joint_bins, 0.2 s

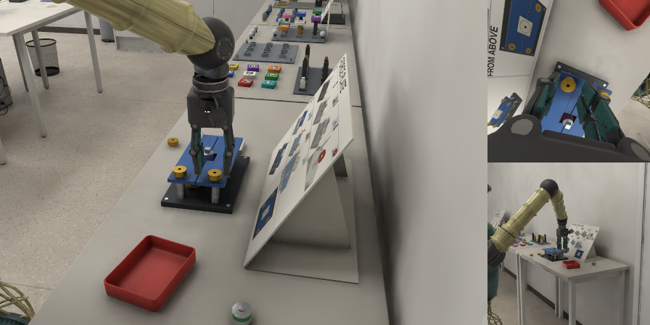R joints 138 10 36 93 146 59 137, 768 -11 925, 0 1 -100, -100 8 0, 42. Torso joints 462. Base. Camera 822 -769 1358, 1 87 -50, 100 0 1

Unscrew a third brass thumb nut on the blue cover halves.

125 128 126 129 128 123 132 44 129 128 128 128
